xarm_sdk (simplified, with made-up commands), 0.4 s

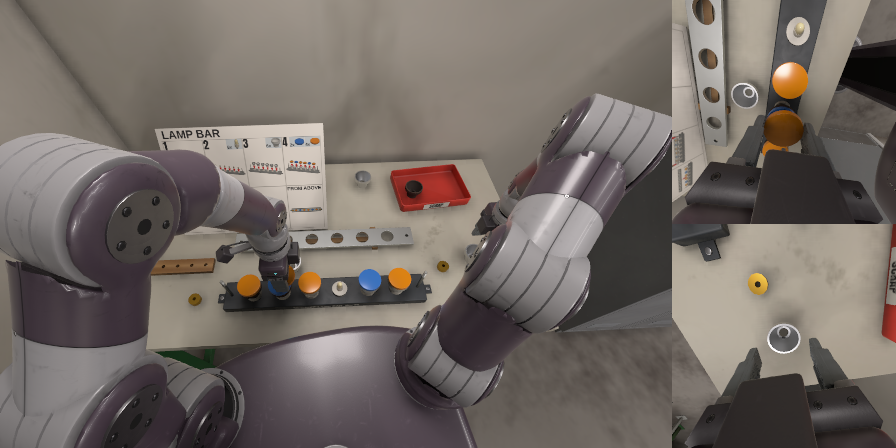R 313 -459 82, 1 0 -100, 99 -14 1, 70. L 302 51 136, -1 0 -100, -99 14 1, 52. Base. Camera 11 -15 744, 55 -10 -83, -19 -98 0
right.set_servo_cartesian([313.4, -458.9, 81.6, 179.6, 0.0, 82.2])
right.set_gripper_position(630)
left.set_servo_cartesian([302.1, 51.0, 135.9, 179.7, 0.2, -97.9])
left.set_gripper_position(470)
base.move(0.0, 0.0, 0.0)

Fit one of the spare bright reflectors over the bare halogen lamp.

right.set_servo_cartesian([314.4, -455.1, 47.0, 179.6, 0.0, 82.2])
left.set_servo_cartesian([302.2, 51.2, 136.0, 179.7, 0.1, -97.9])
left.set_gripper_position(382)
base.move(0.1, 0.0, 0.0)
